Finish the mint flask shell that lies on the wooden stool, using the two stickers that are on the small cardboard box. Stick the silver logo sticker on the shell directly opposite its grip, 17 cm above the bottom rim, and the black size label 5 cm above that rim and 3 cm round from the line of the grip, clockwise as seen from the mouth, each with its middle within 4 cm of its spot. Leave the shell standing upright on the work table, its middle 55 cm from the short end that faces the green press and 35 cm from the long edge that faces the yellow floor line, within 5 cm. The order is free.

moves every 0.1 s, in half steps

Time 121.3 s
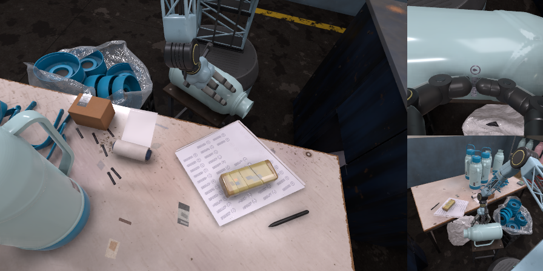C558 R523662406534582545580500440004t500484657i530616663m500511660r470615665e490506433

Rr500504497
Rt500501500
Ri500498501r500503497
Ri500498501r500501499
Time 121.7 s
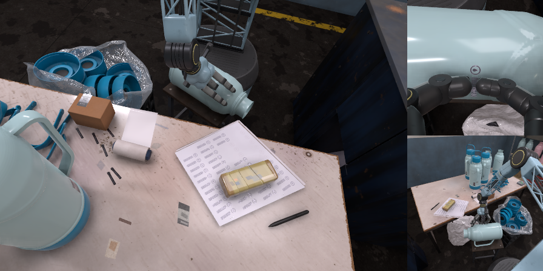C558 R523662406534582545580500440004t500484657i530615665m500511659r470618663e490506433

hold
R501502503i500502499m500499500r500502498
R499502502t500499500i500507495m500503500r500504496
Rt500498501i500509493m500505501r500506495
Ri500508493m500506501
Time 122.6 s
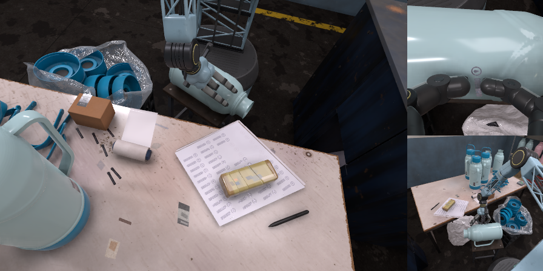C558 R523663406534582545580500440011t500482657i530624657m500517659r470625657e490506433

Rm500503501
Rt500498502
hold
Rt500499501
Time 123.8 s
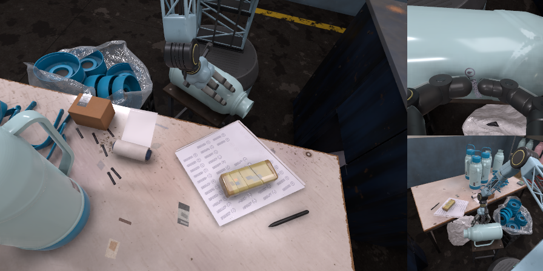C558 R523662406534582545580500440006t500484657i530614666m500513658r470615665e490506433

Rt500501500i500508494m500499501r500507495
Rt500501501i500505496m500500501r500504496
hold
Rt500501500i500499501m500498499r500498502
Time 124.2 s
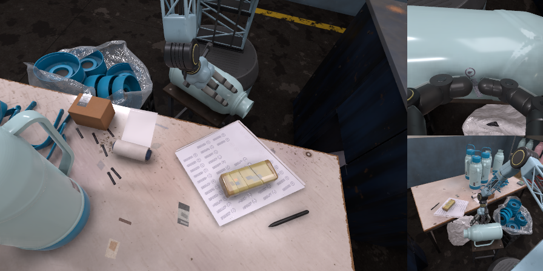C558 R523662406534582545580500440006t500485658i530624657m500514660r470623658e490506433

Ri500500499m500499500r500502499
Rt500501499i500499501m500498499r500498502
Ri500498502r500495504
R500498500502508505500t500500501i500503497m500500501r500501499
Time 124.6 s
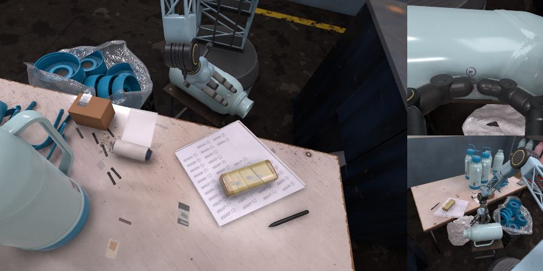C558 R523662406534582545580500440004t500485657i530621660m500512659r470622660e490506433

R499496497506518511500t500501500i500502498m500498500r500501499
R499496497511526515500i500499500r500498501
R499498497513530516500i500495504r500494505
R500498500513530516500i500493505r500494505
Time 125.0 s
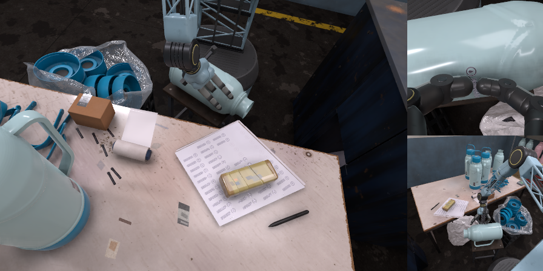C558 R523662406534582545566514426003t500485658i530620661m500512660r470619662e494505432

R500498500511526515500i500496504r500497503
R500500500507516509500i500499501m500499500r500499500
Ri500501499m500500499r500501499
Ri500503497m500501500r500503498
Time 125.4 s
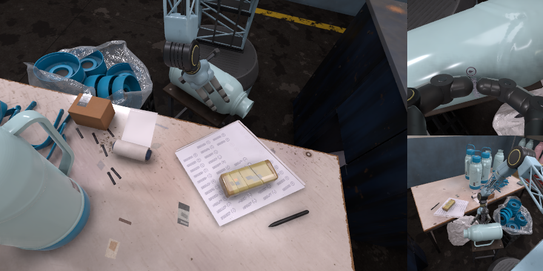C558 R523662406534582546557521420003t500485658i530615665m500512660r470617663e496504431

Ri500506495r500504497
hold
Rt500499500i500507494m500501500r500501499
Rt500497500m500503500r500505496
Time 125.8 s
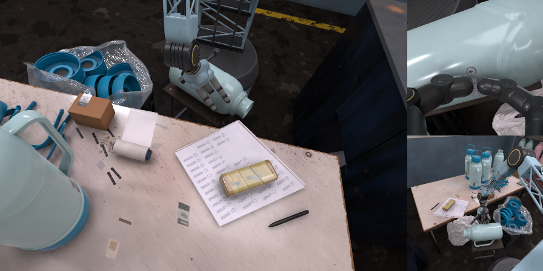C558 R523662406534582546557521421004t500485657i530620662m500513660r470617664e496504431

Rt500495500i500505496m500505500r500505496
Rr500505496
Ri500505496r500505496
hold
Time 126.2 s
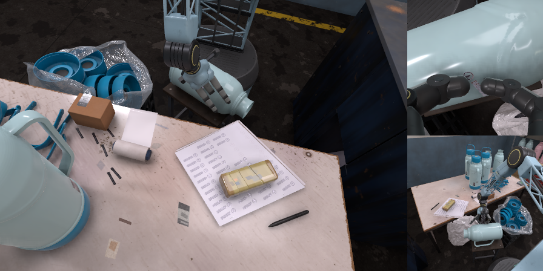C558 R523662406534582546557521421013t500481657i530624657m500517660r470623659e496504431

hold
hold
Ri500502498
R500500500498500499500t500499500m500501500
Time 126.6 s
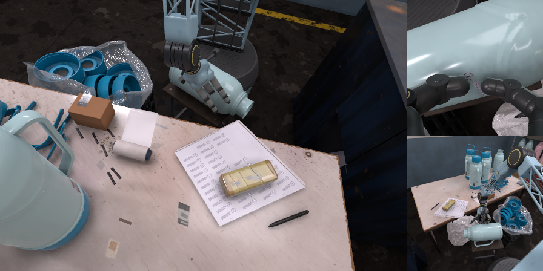C558 R523662406534582546557521421013t500481657i530623659m500517660r470625657e496504431

R500500500490478487500t500495500m500504500
R500498500479450472500t500493500m500506500
R500500500474432464500
R500500500472432461500
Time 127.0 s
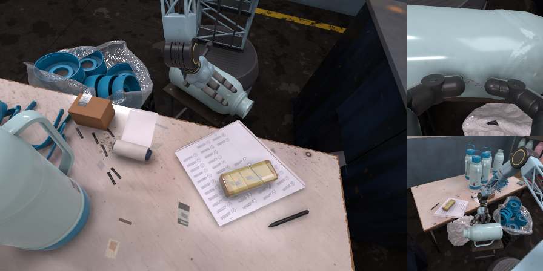C558 R523662406533582546584496446024t500475657i530623659m500523660r470625657e490506433

R502500501481454473500
R499500502491480490500
R502500501498496499500t500500501
hold
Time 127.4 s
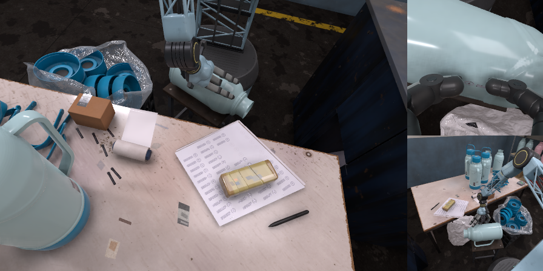C558 R523662406534583545590486459026t500474657i530623659m500523660r470625657e486507435

hold
hold
R502498501t500503500i500502498m500498500
R501496503t500505500m500494500
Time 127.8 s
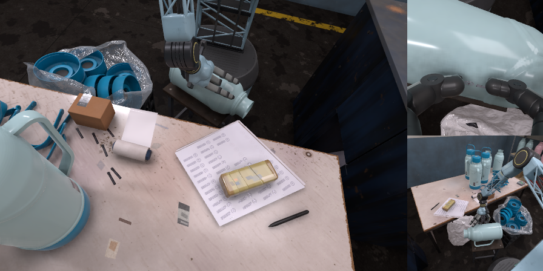C558 R523662406534583545590486459024t500475658i530623659m500523660r470625657e486507435

R501496503t500505500m500495500
Rt500504500m500495500
Rt500503500m500495500
Rt500503500m500495500
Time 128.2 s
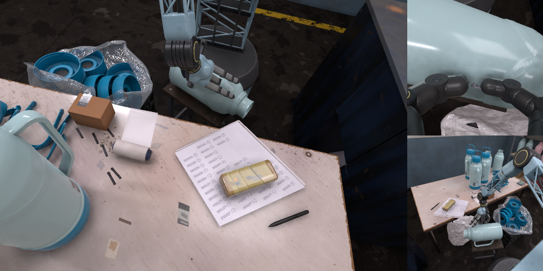C558 R523661406534583545590486459013t500480658i530622659m500516660r470625657e486507436

R502502501t500503500
Rt500504500
R501502503t500501499i500502498m500498499r500499501
Rt500502498i500500499m500495498r500496503
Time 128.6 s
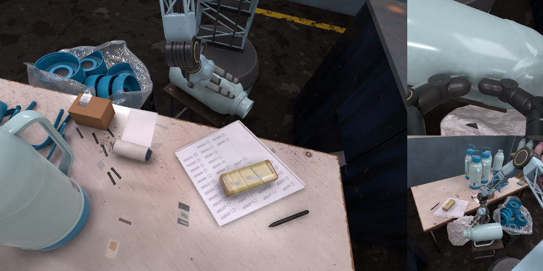C558 R524662406534583545590486459008t500483658i530622660m500514660r470625657e486507435

Rt500504497i500496504m500492496r500493506
Rt500503498i500493506r500493506
R500500500501500498500i500492506m500497498r500492506
R499500497507500494500t500501501m500501500r500492506
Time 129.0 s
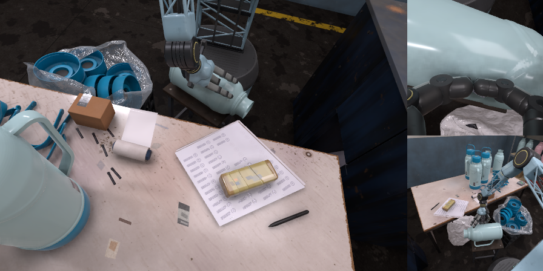C558 R524662406534582546590485459000t500485655i530614666m500508658r470616664e485507436

R499500497514500491500i500497502m500502501r500492506
R498502499515500489500t500499501m500502501r500493505
R502504501513500490500t500499501i500501499m500502501r500497501
R502502501509500493500i500502498m500502501r500502498
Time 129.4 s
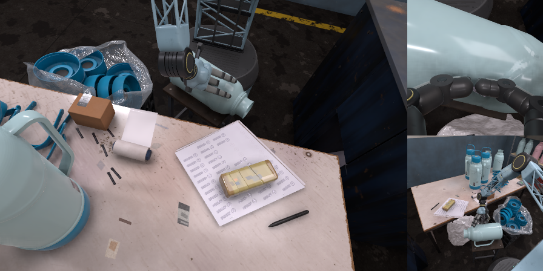C558 R524662406540575553589483458002t500485656i530612667m500511659r470608669e483515434

R502504501t500499501i500503498r500506496
Ri500504497r500508495
Ri500505496m500501500r500507495
Ri500510492m500502501r500510491
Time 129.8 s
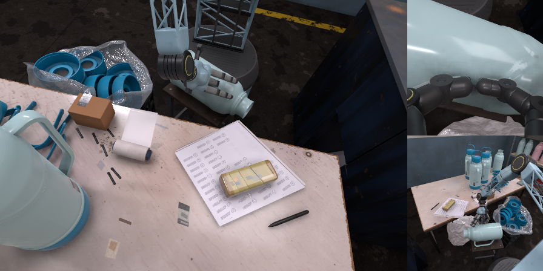C558 R524662406540574554589483457003t500485657i530616664m500512659r470617664e483516434

Rt500499502
hold
R501502503
R501504503r500501500
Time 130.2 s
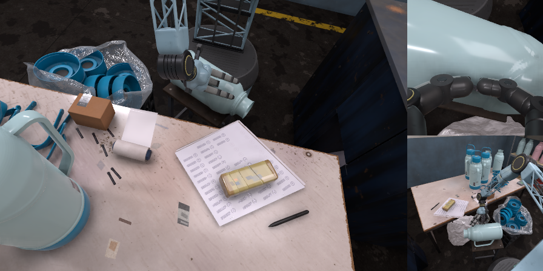C558 R524662406540574554589483457004t500485657i530624658m500512660r470624657e483516434

Rt500498502
hold
Rr500499501
Rt500497502
Rt500495502m500503500
R504502500t500491502m500507500
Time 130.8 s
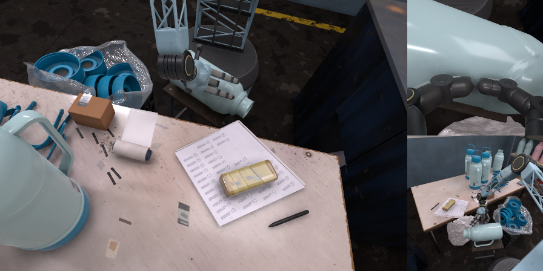C558 R524662406540574554589483457004t500485657i530624658m500513660r470624657e483516434

R507502498t500488503m500510501
R507502498t500489502m500506500
Rt500490502m500502500
R504502501
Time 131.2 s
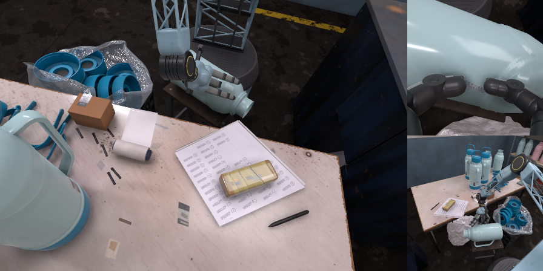C558 R525662406540574554589483458022t500476658i530624658m500521660r470624657e484517433

hold
Rt500498502
Rt500499502
Rt500501501
Rt500501501
Rt500502501
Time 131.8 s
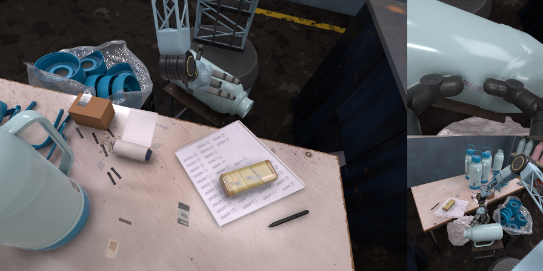C558 R525662406540574554589483458023t500474658i530624658m500520660r470624657e484517433

R500500500t500502501
R501498498t500503501
R499496497
R497494497t500501499m500499500
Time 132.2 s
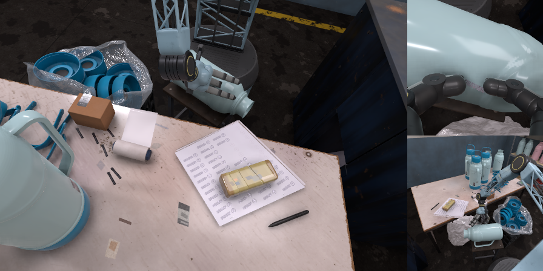C558 R525662406540574554589483458020t500477659i530624658m500520660r470624657e484516433

R496490494t500503498i500499501m500496499r500498501
R495488491t500501499i500501499m500500501r500500499
R496492494m500501500r500501499
R497498497
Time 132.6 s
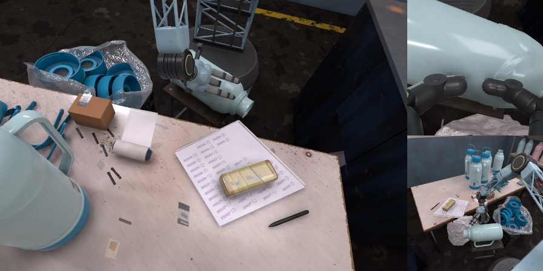C558 R524660404540574554589483457018t500478658i530623658m500519660r470624657e484515434

Ri500502498
hold
hold
hold
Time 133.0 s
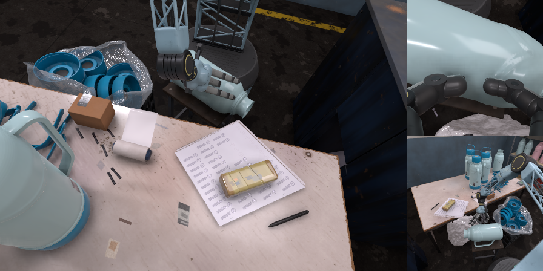C558 R524660404540574554589483457019t500478658i530623659m500520660r470625657e484516434

hold
hold
hold
R497480497t500498499m500501500
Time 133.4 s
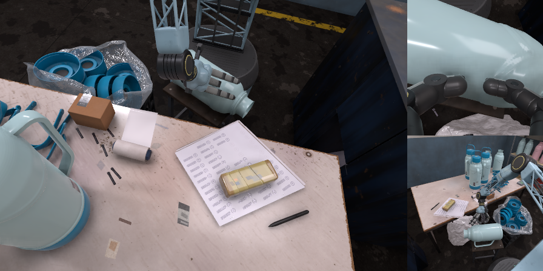C558 R524660404540574554589483457019t500478658i530623659m500520660r470625657e484516434

R495460491t500495499m500505500
R496434483499498504500t500492500m500508500
R504424480499496508500t500489500m500511500
R528430479496490516500t500488502m500512502
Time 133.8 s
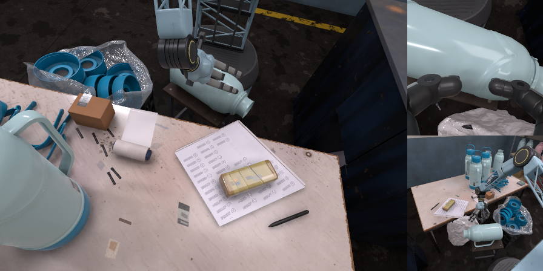C558 R523648401538575554590485459032t500471658i530623659m500527660r470625657e486506436

R552448482495482524500t500488507m500512507
R565460483493478529500t500487512m500508509
R569464484492476531500t500487515m500510514
R569468484492476531500t500488512
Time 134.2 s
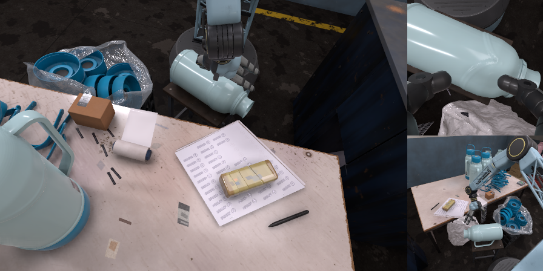C558 R536638398511584553597503474065t500454671i530623659m500542672r470625657e506492432

R569470484494478532500t500488507m500513508e610462483
R569468484493478529500t500489503m500513504e610466490
R568468486493478529500t500489501m500514502e613468493
R570468487492476531500t500489500m500512501
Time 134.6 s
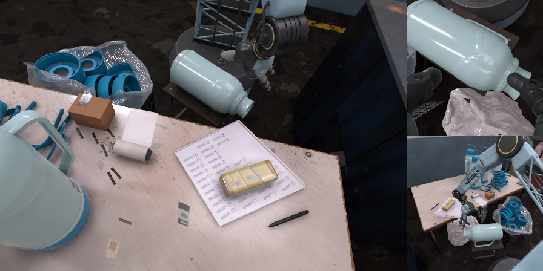C558 R550632394485586549596524489094t500440677i530623659m500557678r470625657e529484430

R568472486492478531500t500489500m500512500
R565478487492478531500t500489500m500512500
R562486490492478531500t500487500m500512500
R559498491493476529500m500510499
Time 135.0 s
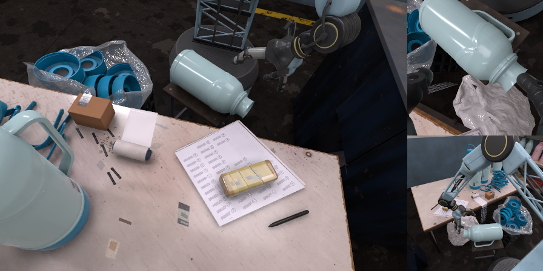C558 R563628392459582539590544501121t500427677i530623659m500571679r470625657e553481429

R555506496493476529500t500493499
R550520498492476531500
R549528502492478531500m500501500
R543540504494478532500e594554492
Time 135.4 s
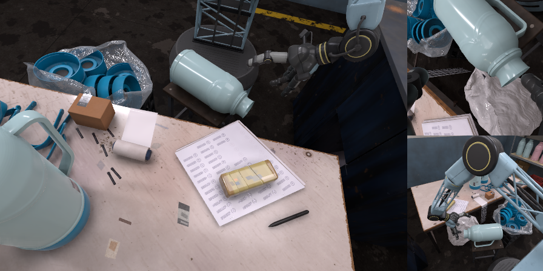C558 R573632391437573526577563512129t500423676i530623659m500576678r470625657e575487429

R530538505495482524500e564550491
R514524503497490514500e530528495
R501506503499496504500
hold
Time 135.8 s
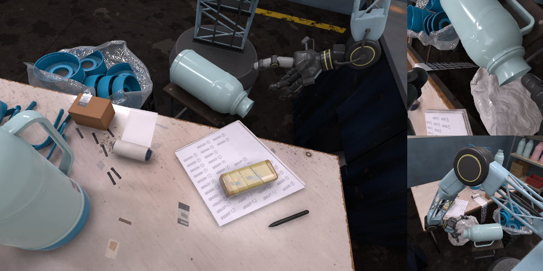C558 R576636392429567521570570515129t500423676i530623659m500576678r470625657e583494428

hold
hold
Rt500497501i500498502m500502501r500495504
Rt500492501i500488509m500507501r500485512
Rt500492502i500476516m500512501r500473518
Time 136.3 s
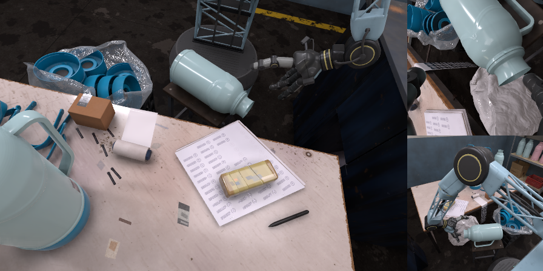C558 R576636392429567521570569516139t500418676i530615665m500580679r470617663e583494428

Rt500492501i500477514m500507501r500472517
Rt500491499m500507499r500479511
Rm500504499r500489505
Rr500495502
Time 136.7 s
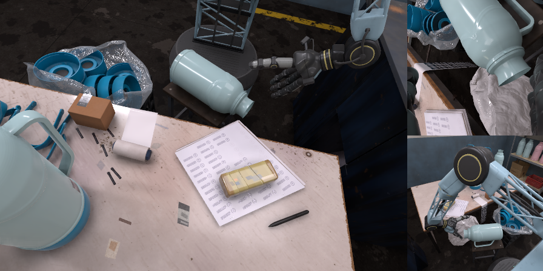C558 R576636392429567521570569516152t500409676i530591680m500589678r470592678e583494428

Ri500503498
hold
Ri500503497e480506492
Ri500505496e459510484
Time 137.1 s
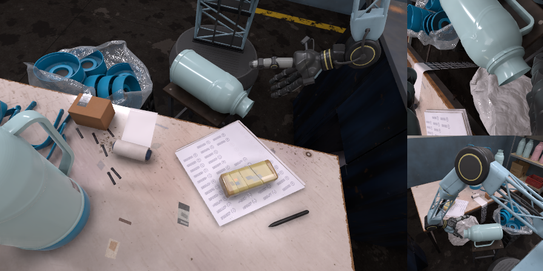C558 R576636392429567521570569516152t500407676i530588681m500590678r470591678e582494427

Ri500505496e450514480
Ri500505496e450516480
Ri500500498e450520480
R500502500i500499500e450522480
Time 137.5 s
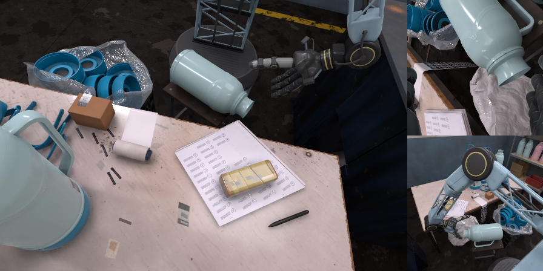C558 R576636392429567521570569516152t500407676i530591678m500590678r470591678e571497423

Re450524480
Re449526482
Re449530482
Re448530484
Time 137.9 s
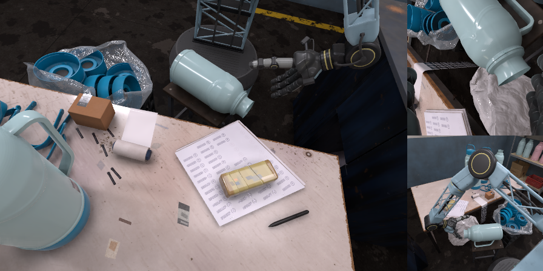C558 R576636392429567521570569515152t500407676i530591678m500590678r470591678e560503419

Re450532485
Re452536485
Re452538485
R500500500e454542486
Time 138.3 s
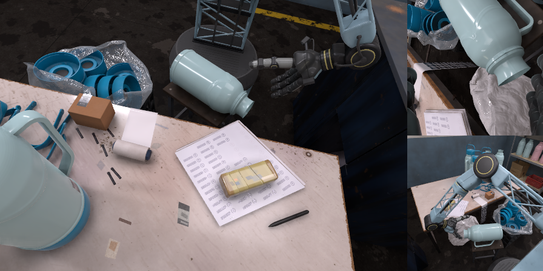C558 R576636392429567521570569515152t500407676i530591678m500590678r470591678e550510416

Re453544488
Re455546489
Re459546490
Re461550491
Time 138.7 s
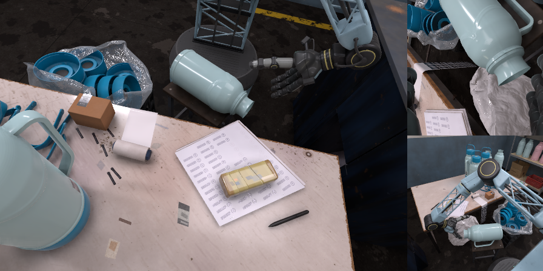C558 R576636392429567521570569515152t500407676i530591678m500591678r470591678e540519414

R501502503e455554493
R504504501499498502500t500504500i500497500m500496500r500497500e477546493
R507514503498496506500t500507500i500493500m500493500r500493500e513522494
R514524503497492512500t500510500i500490500m500490500r500490500e556502494
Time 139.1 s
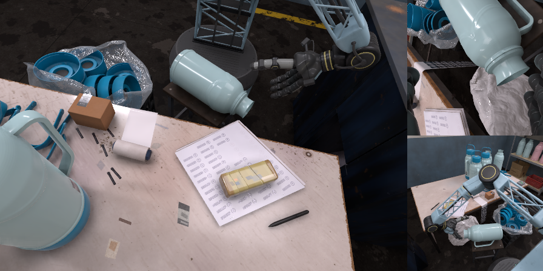C558 R577637392428567520569570516152t500411676i530587678m500586678r470587678e536527412

R519532506495486517500t500511500i500490500m500490500r500490500e586496495
R525540508494484521500t500503501i500501500m500499500r500501500e607502497
R529546509493482523500t500506502i500498501m500497501r500498501e620512500
R529550507494482526500t500497500i500498500m500498500r500498500e626518507
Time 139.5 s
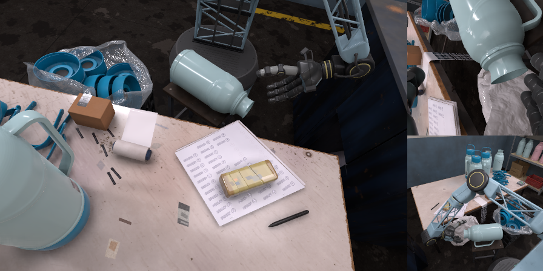C558 R581645393417555509556580520139t500418677i530582679m500580678r470582679e557528412

R531550508494480526500t500502499i500496500r500496500e629530512
R531550508492480525500t500502498i500497499m500497499r500497499e616540516
R529550509492480525500t500503499i500498499r500498499
R529552509493480523500t500502501i500499500m500499500r500499500e580574515
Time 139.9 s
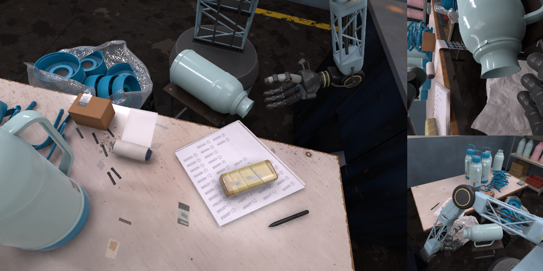C558 R588656395407536493534591522131t500421676i530576678m500575678r470576678e581537415

R529552509493480523500t500510502i500495501m500494501r500495501e559588513
R520552508494482521500t500501500i500499500m500501500r500499500
R507556505494484519500t500503500i500498500m500498500r500498500e512600507
R494556500497488514500t500497498i500502499m500503499r500502499e490590503
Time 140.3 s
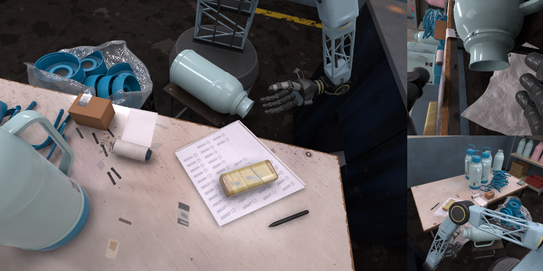C558 R591668395404522482518596521126t500425677i530574679m500574678r470574679e591556417

R477552497499494508500t500498499m500502500e488564502
R475536497i500501500m500502500e495532502
R479528498e489518500
R484516498
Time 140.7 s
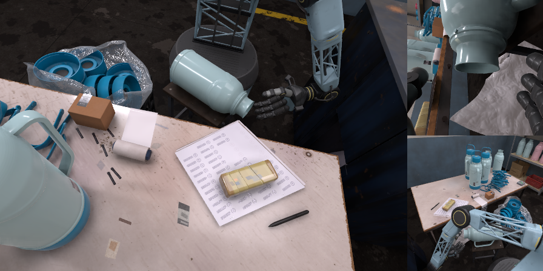C558 R587675395404519480515597521129t500423676i530576678m500576678r470576678e589566418

R494508498
R498502499
hold
hold
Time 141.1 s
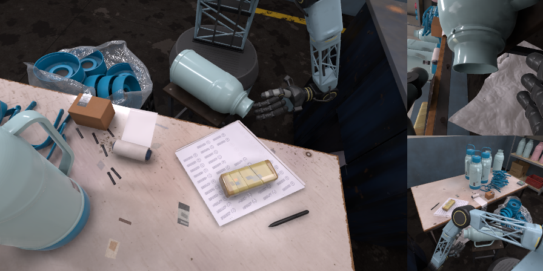C558 R586675394404519480515597521129t500423676i530575678m500576678r470576678e588566418

R484504496t500504500i500498500m500497500r500496500e504494500
R467508491t500506500i500496500m500495500r500494500e499492497
R453510488500502500500t500505500i500496500e499486497
R447510488i500496500m500495500r500495500e497484497
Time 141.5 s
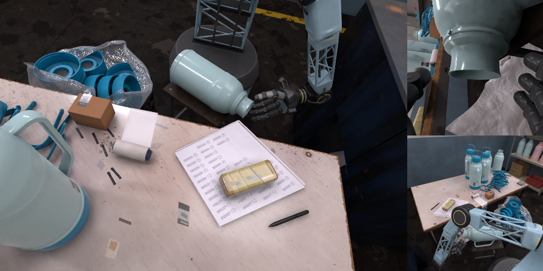C558 R579677392404519480515597521120t500428676i530572678m500571678r470571678e588564417

R448510490i500496500e495488496
R452510492t500501500e491486496
R460508493t500499500i500499500r500498500e491490496
R472504495t500504501i500498501m500496501r500497501e491494496
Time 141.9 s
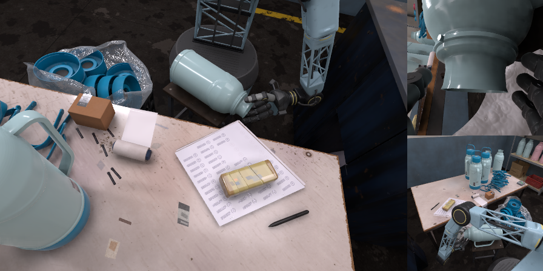C558 R569679391404519480515597521117t500428676i530569678m500569678r470568678e587562417

R484502498t500501500i500499500m500499500r500500501
Rt500503500i500498500m500498500r500499500
Rt500500499i500500499m500501500r500501500
Rm500501500
Rt500500499i500499500m500499500r500499500
R500500500t500504500i500495500m500496500r500496500
